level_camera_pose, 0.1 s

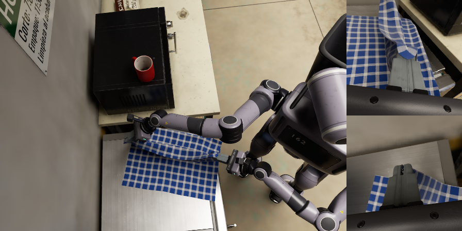R -268 1188 424, -73 66 -18, -15 11 98, 3. L 113 1223 350, -87 31 40, 42 0 91, 2. Camera 2242, -5 91 41, 100 6 0
R433797356427566482485511598003 L528806338413531540542500591002

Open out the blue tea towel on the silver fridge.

R434786363428568486488508599005 L529795342415525547548500588000
